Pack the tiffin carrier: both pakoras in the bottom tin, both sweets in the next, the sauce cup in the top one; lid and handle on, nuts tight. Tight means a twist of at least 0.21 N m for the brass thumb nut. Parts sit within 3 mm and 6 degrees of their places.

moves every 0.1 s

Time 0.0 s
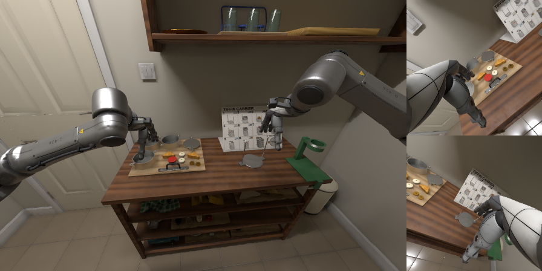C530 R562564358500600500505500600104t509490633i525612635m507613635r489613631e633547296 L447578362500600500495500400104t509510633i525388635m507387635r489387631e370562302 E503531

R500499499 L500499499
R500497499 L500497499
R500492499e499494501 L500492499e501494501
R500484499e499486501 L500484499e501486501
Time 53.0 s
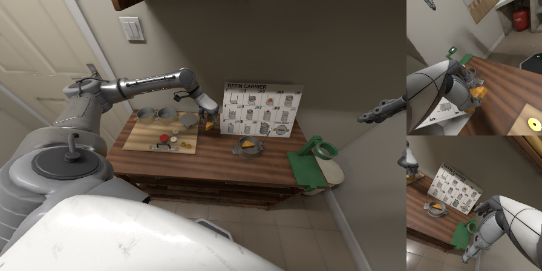C551 R601558298500600500518500598104t509490633i525612635m507613635r489613631e653538215 L510619367506600496415507552014t515470634i517428635m507451568r489453560e405568347 E525551

L558479483500540500500t501486496
L558479482500540500500t501486496
L558480483500540500500t501486496e592493520
L558484483500540500500t501487496e596488512
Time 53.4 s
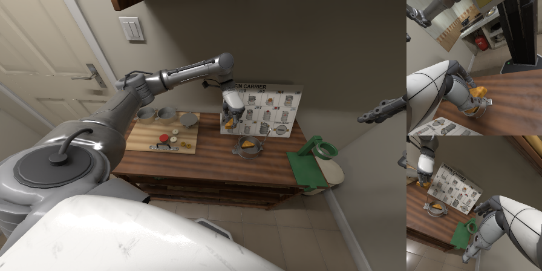C551 R601558298500600500518500598104t509490633i525612635m507613635r489613631e653538215 L531612361504600494452507587014t515469634i517428635m507451568r489453560e439568358 E525551

L558488483500540500500t501487496
L556497482500538500500t501487496
L553508483501536500500t501486496e594481483
L540522486501529500500t501486497e575480480
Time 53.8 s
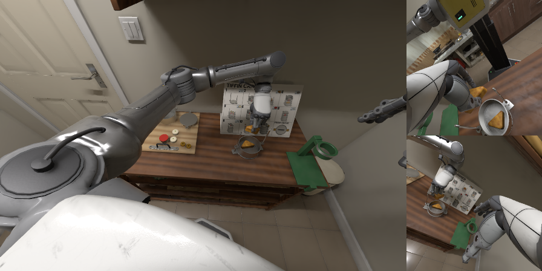C551 R601558298500600500518500598104t509490633i525612635m507613635r489613631e653538215 L557612353499600492512508599013t515469634i517428635m507452568r489453560e479563356 E525551

L522534493501516500500t501487497e547496482
L507542498501506500500t501487497e524514486
L499544500t501486496e514520490
L498537500t501486496e509520491
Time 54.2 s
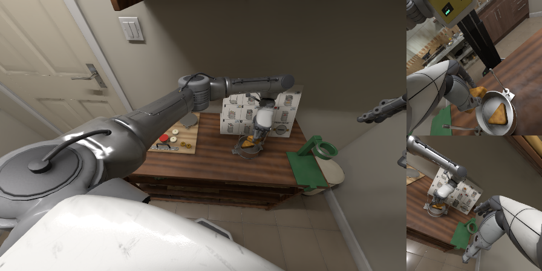C551 R600558298500600500518500598104t509490633i525612635m507613635r489613631e653538215 L561627353498600492522509597013t515469634i517428635m507451568r489453560e492565350 E525551

L499527499t501486496e506516492
L499515498t501487496e505509495
Lt500487496
L498500500t500487496
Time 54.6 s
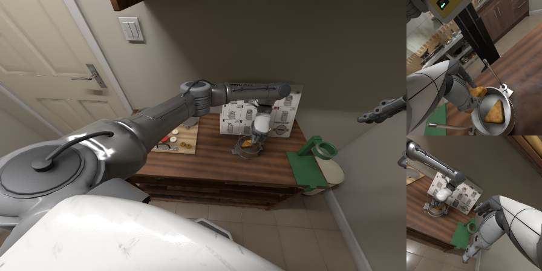C551 R601559298500600500518500598104t509490633i525612635m507613635r489613631e653538215 L561635352498600492521508597013t515469634i517428635m507452568r489453560e493570348 E525551

Lt500487497
Lt500487497
Lt500487497
Lt500486496
Lt501486496
Lt500486496
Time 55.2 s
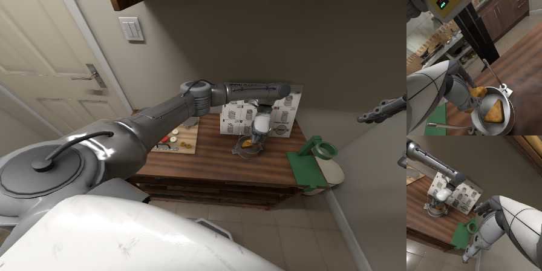C551 R601558298500600500518500598104t509490633i525612635m507613635r489613631e653538215 L561636353498600493521508597013t515469634i517429635m507452568r489453560e493570348 E525551

Lt500486496
Lt500487496
L497498499t500487496
Lt500487496
Lt500486497
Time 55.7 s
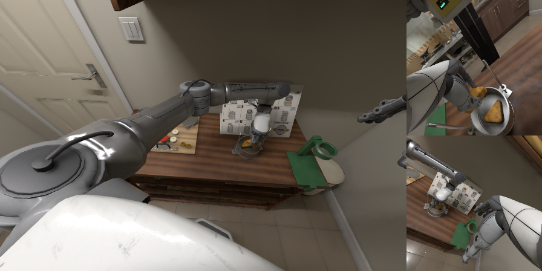C551 R601558298500600500518500598104t509490633i525612635m507613635r489613631e653538215 L561635353498600493521508597013t515469634i517429635m507451568r489453560e493569349 E525551

Lt500486497
Lt500486497
L498500499t500486496
L497506499500500498500t500486496
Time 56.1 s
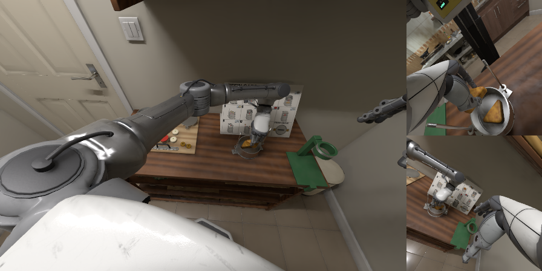C551 R601559298500600500518500598104t509490633i525612635m507613635r489613631e653538215 L561636353498600493521508597013t515469634i517429635m507452568r489453560e493570349 E525551

L496512500500500496500t500486496
L495517500500500495500t500487496
L495520500500500496500t500487496
L497521499500499497500t500486496
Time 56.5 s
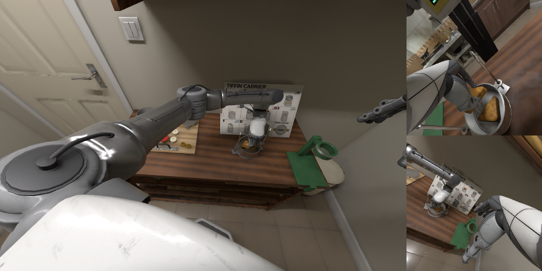C551 R601558298500600500518500598104t509490633i525612635m507613635r489613631e653538215 L560644353504600492522507597013t515469634i517429635m507452568r489453560e490574349 E525551

L498519499t500486496
L499515499t500486496
L499510499t500486496
L498505499t500486496
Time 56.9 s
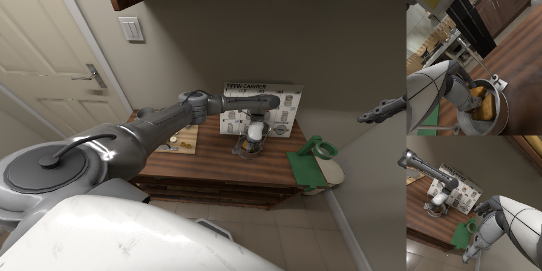C551 R601559298500600500518500598104t509490633i525612635m507613635r489613631e653538215 L560650353505600492521507598013t515469634i517428635m507452568r489453560e490578347 E525551

Lt500487496
Lt500487496
Lt500487496
Lt500486497
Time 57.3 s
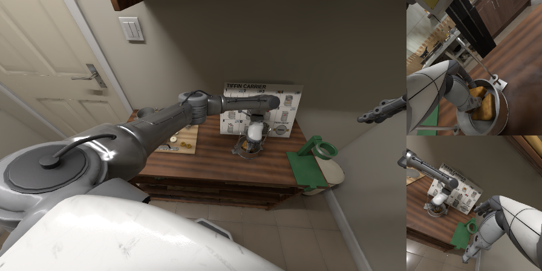C551 R601558298500600500518500598104t509490633i525612635m507613635r489613631e653538215 L560650353505600492521506598013t515469634i517429635m507452568r489453560e490578347 E525551

Lt500487497
Lt500487497
Lt500487496
Lt500486496
L498499500t500486496
Lt500487497
Lt500487497
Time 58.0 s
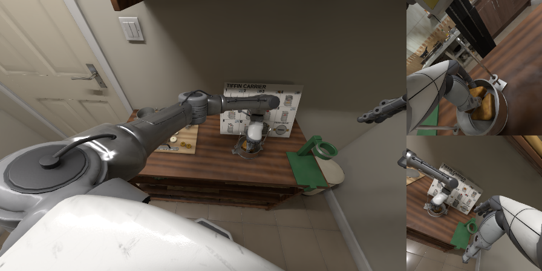C551 R601559298500600500518500598104t509490633i525612635m507613635r489613631e653538215 L560650353505600492521506598013t515469634i517429635m507451568r489453560e490578347 E525551

Lt500487496
Lt500487496
Lt500486496
Lt500490498i501509498
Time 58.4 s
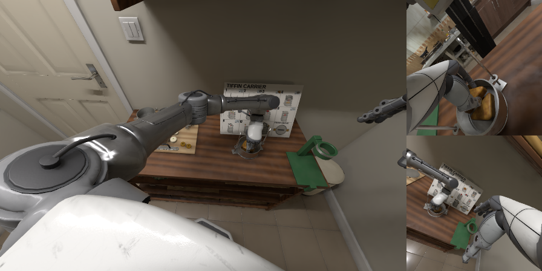C551 R601558298500600500518500598104t509490633i525612635m507613635r489613631e653538215 L560650353505600492521506598013t515469634i517428635m507452568r489453560e490578347 E525551

Lt500497499i500503499
Lt500501500i500499500
hold
Lt500501500
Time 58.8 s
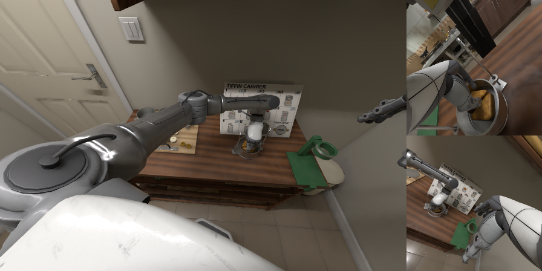C551 R601558298500600500518500598104t509490633i525612635m507613635r489613631e653538215 L560650353505600492521506598015t515470634i517427635m507451568r489453560e490578347 E525551

Li500499500
Lt500502500
hold
L499498500t500502500
L498492500i500501500
L498483499t500502500i500500501m500501502r500501502
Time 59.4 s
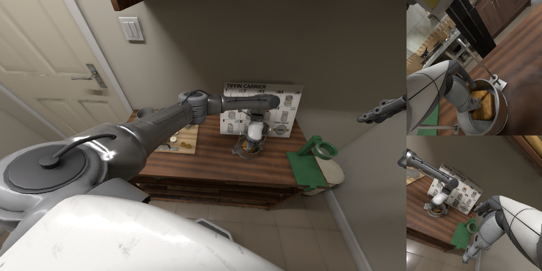C551 R601559298500600500518500598104t509490633i525612635m507613635r489613631e653538215 L560649353505600492521506598017t515472634i517427635m507451568r489453560e490578347 E525551

L498471499i500499500m500501506r500503506e499484508
L499462499m500501506r500503507e498478509
L498455499t500501501i500499500m500500507r500502507
L498454498i500499500m500500506r500501505
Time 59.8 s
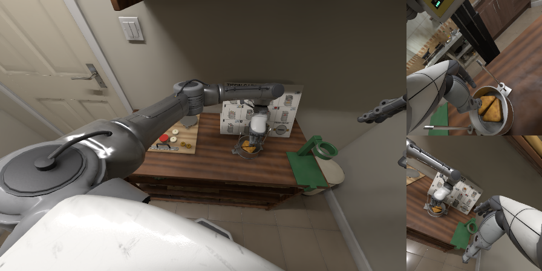C551 R601558298500600500518500598104t509490633i525612635m507613635r489613631e653538215 L560634353505600493521506598019t515474634i517426635m507453574r489456567e486570351 E525551

L498454499m500500506
L499459500m500500502r500500502
L499467499m500500502
L499478499e503487501
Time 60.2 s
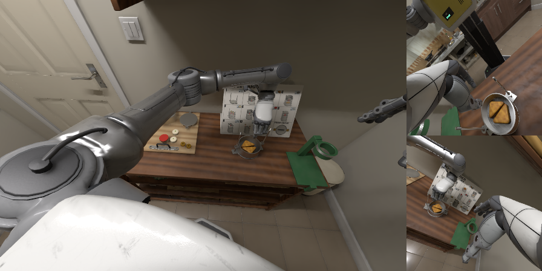C551 R601558298500600500518500598104t509490633i525612635m507613635r489613631e653538215 L560617353505600493521506598019t514474634i517425635m507453579r489457571e484562354 E525551

L498488499e505490501
L498496500e505498499
Le504502498
hold
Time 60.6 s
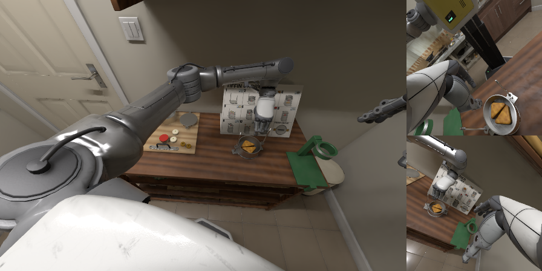C551 R601559298500600500518500598104t509490633i525612635m507613635r489613631e653538215 L559615353505600492521506598019t514474635i517425635m507453580r489456571e484560354 E525551

hold
hold
L498506502500497501500t499503499i499496500
L496513506500492502500t499507499i500493500
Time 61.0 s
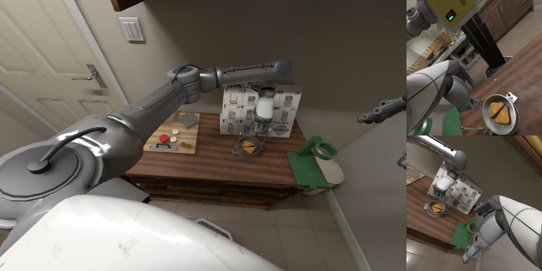C551 R601559298500600500518500598104t509490633i525612635m507613635r489613631e653538215 L559616353505600492519507598020t514475634i517424635m507453580r489456571e484561354 E525551

L495519509500489502500t499510499i500490500
L495521511501487501500t498511500i500489500
L495522510501487502500t498511500i500489500
L495522509501487502500t498511500i500489500
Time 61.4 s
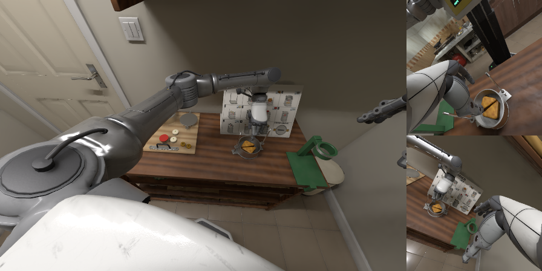C551 R601559298500600500518500598104t509490633i525612635m507613635r489613631e653538215 L558626358502600493499507600042t512489634i516409635m507453580r489456571e482566354 E525551

L496521508501489502500t498511500i500489500e498508499
L496521507501491501500t498511500i500489500
L496520505500493500500t498511500i500489500
L496520504500495500500t498510500
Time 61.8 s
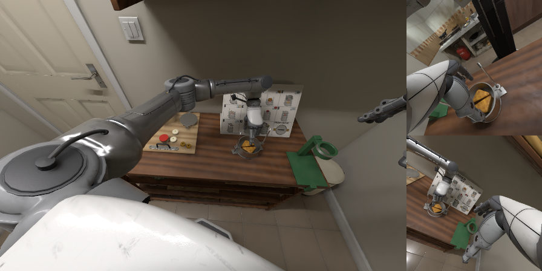C551 R601558298500600500518500598104t509490633i525612635m507613635r489613631e653538215 L557634361501600494487506599061t510501634i516396635m507453580r489456571e480569354 E525551

L498519502500497500500t499507500i500493500
L499519500
L499517499
L498514499501500500500
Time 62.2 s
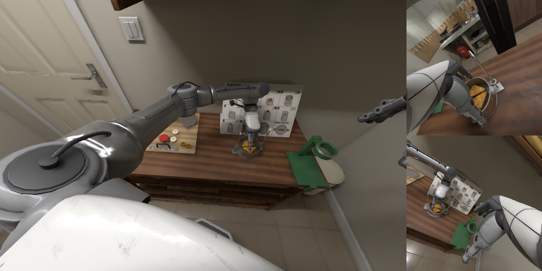C551 R601558298500600500518500598104t509490633i525612635m507613635r489613631e653538215 L556643362501600494485506599071t509508634i516389635m507453580r489456571e481574352 E525551

L498508499
hold
hold
hold
hold
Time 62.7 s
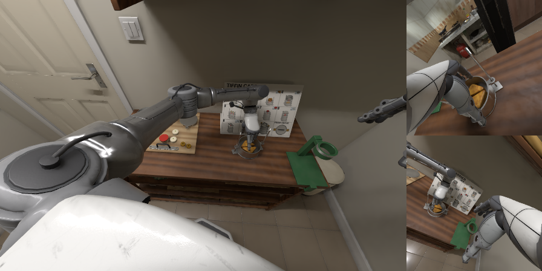C551 R601558298500600500518500598104t509490633i525612635m507613635r489613631e653538215 L556645362500600494485506599071t509508634i516389635m507453580r489456571e481575352 E525551

L498506500
L497513501500499500500
L497518500
L498518500e509507493
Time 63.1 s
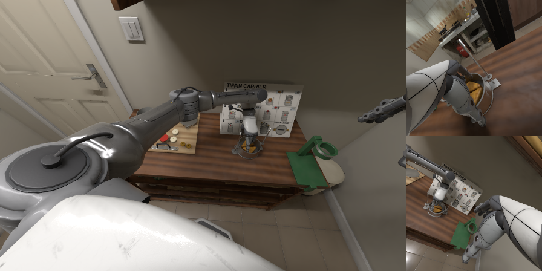C551 R601558298500600500518500598104t509490633i525612635m507613635r489613631e653538215 L556651362500600494484506599071t509508634i516389635m507453580r489456571e482578350 E525551

L499516499501500499500e509505495
L499512499
L500506499
L501501499
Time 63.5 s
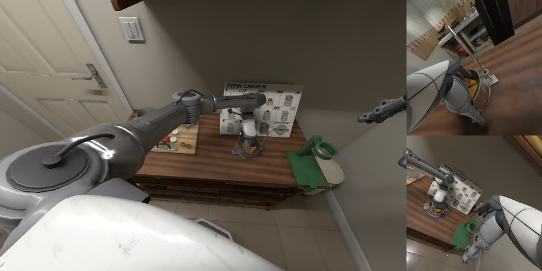C551 R601558298500600500518500598104t509490633i525612635m507613635r489613631e653538215 L557655362501600495484505599071t509508634i516389635m507453580r489456571e484580349 E525551

L502499499
L502499498
hold
hold
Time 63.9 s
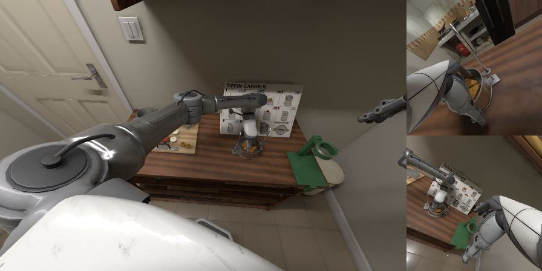C551 R601558298500600500518500598104t509490633i525612635m507613635r489613631e653538215 L558655362501600495484505599071t509508634i516389635m507453580r489456571e486580348 E525551

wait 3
L499499498
L499499497
L499499497
L499498497
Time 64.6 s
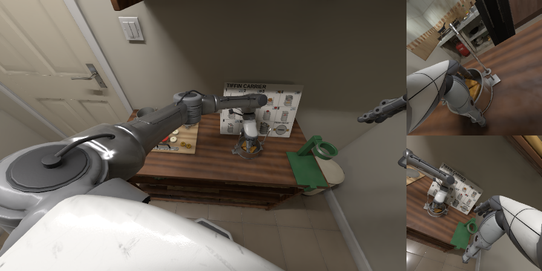C551 R601558298500600500518500598104t509490633i525612635m507613635r489613631e653538215 L558655361501600495484505599071t509508634i516389635m507453580r489456571e485580348 E525551

hold
hold
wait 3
L498499498
L498499497
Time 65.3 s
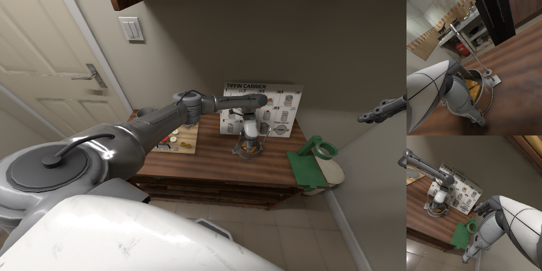C551 R601558298500600500518500598104t509490633i525612635m507613635r489613631e653538215 L558655361501600495484505599071t509508634i516389635m507453580r489456571e485580349 E525551

L498499497
L499499498
hold
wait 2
L499499498
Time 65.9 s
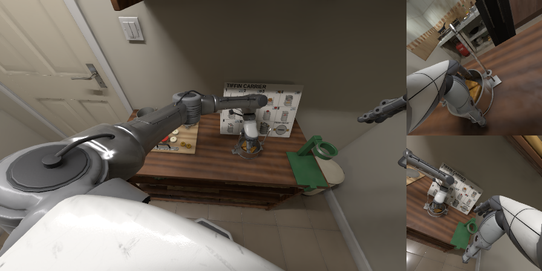C551 R601558298500600500518500598104t509490633i525612635m507613635r489613631e653538215 L558655360501600495484505599071t509508634i516390635m507453580r489456571e485580349 E525551

hold
L498499498
hold
hold
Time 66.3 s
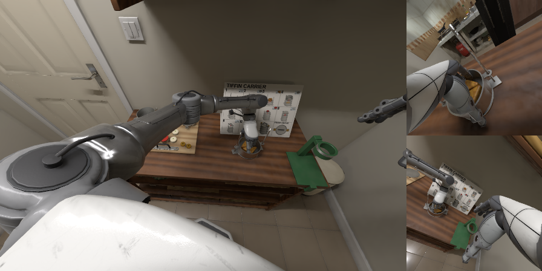C551 R601558298500600500518500598104t509490633i525612635m507613635r489613631e653538215 L558655360501600495484505599071t509508634i516390635m507453580r489456571e484580349 E525551

hold
hold
L499492501t500502499i500498499
L499484503
L499475502500499500500
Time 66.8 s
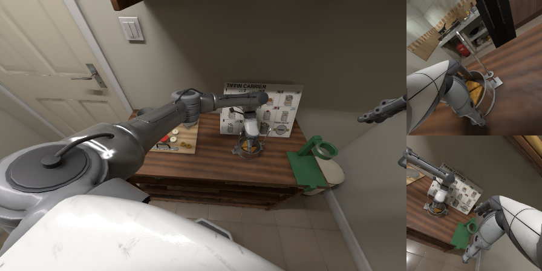C551 R601558298500600500518500598104t509490633i525612635m507613635r489613631e653538215 L558651361501600495484505599073t509510633i516388634m507453580r489456571e484579349 E525551

L501472501500495500500t500501500i500499500
L509479503501486500500
L516489506501477500500e497493504
L516496505500477500500e498497502
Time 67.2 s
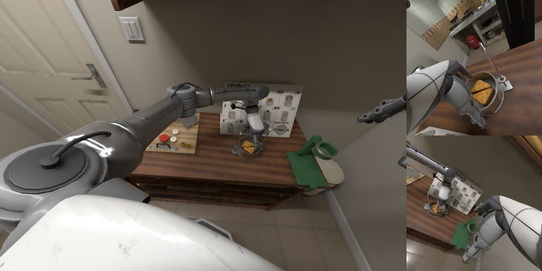C551 R601558298500600500518500598104t509490633i525612635m507613635r489613631e653538215 L562644362501600496466504594075t509511633i516387634m507453580r489456571e480575352 E525551

L511497504500483500500
L505499501500491500500
L501499500
hold
hold
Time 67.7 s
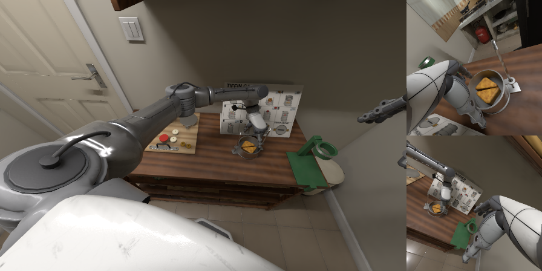C551 R601558298500600500518500598104t509490633i525612635m507613635r489613631e653538215 L565644363501600496451504587074t509510633i516387634m507453580r489456571e479575353 E525551

hold
L499506501
L500513503
L500518502
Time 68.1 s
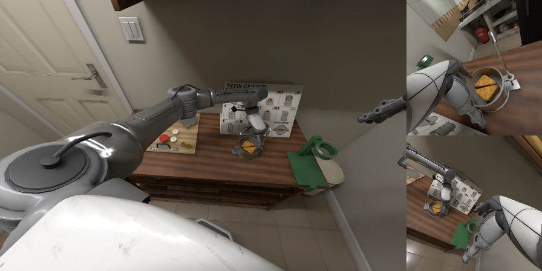C551 R601558298500600500518500598104t509490633i525612635m507613635r489613631e653538215 L566648364501600496451504587074t509510633i516387634m507453580r489456571e481576352 E525551

L499519500
L498517499
L498512499
L498506500
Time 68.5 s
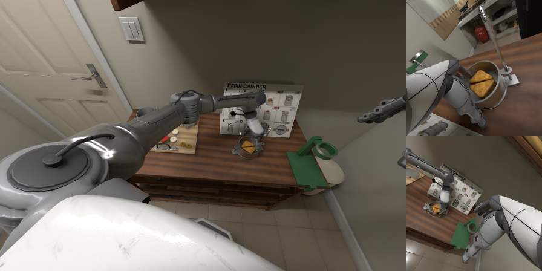C551 R601558298500600500518500598104t509490633i525612635m507613635r489613631e653538215 L566654364501600496452504587074t509510633i516387634m507453580r489456571e483580349 E525551

hold
L498499501
L497499501
hold
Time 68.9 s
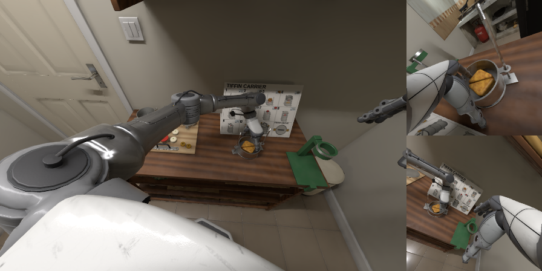C551 R601558298500600500518500598104t509490633i525612635m507613635r489613631e653538215 L565655365501600496451504587074t509510633i516387634m507453580r489456571e484580349 E525551

hold
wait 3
L499491499
L499482498
L499472498
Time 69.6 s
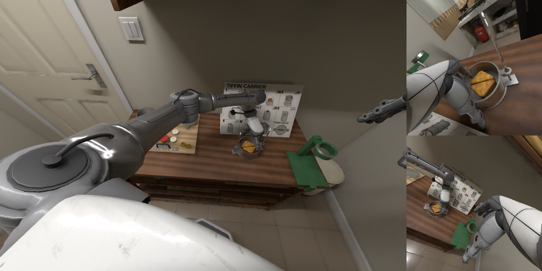C551 R601559298500600500518500598104t509490633i525612635m507613635r489613631e653538215 L565651365501600497451504587074t509510633i516387634m507453580r489456571e482579350 E525551

L499466498e494482508
L499468499
L499476499500500500500
L499487499
